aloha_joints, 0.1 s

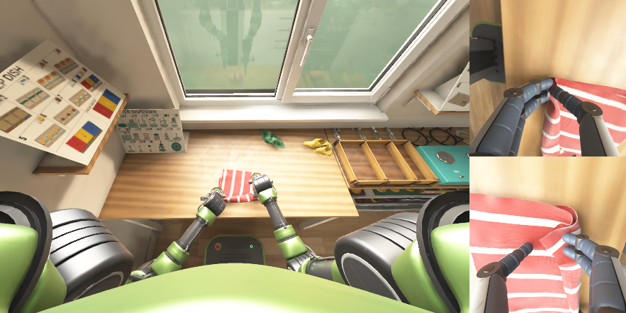R joints -18 -11 99 -11 -52 -161, 426 -123 802, -6 -1 -100, -100 -6 6, 46, tips 0 -32 145, 12 31 146, -12 31 146. L joints -34 -21 106 -29 -55 -132, 350 89 806, 0 0 -100, 100 6 0, 0, tips 0 11 145, 12 -1 145, -12 0 146. Torso joints 717. Base. Head 0 58. Camera 100 0 1708, 53 0 -85, 0 -100 0
[-0.598, -0.361, 1.852, -0.498, -0.967, -2.301, 0.00, 0.000, 0.011, 0.145, 0.012, -0.001, 0.145, -0.012, 0.000, 0.146, -0.318, -0.199, 1.721, -0.196, -0.908, -2.814, 0.36, 0.000, -0.032, 0.145, 0.012, 0.031, 0.146, -0.012, 0.031, 0.146, 0.717, 0.000, 0.000, 0.000, -0.001, 1.013]

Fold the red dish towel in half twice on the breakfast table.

[-0.598, -0.361, 1.852, -0.497, -0.967, -2.302, 0.00, 0.000, -0.016, 0.128, 0.012, 0.020, 0.134, -0.012, 0.023, 0.133, -0.319, -0.201, 1.722, -0.197, -0.907, -2.813, 0.31, 0.000, -0.027, 0.145, 0.012, 0.027, 0.146, -0.012, 0.026, 0.146, 0.717, 0.000, 0.000, 0.000, -0.001, 1.013]
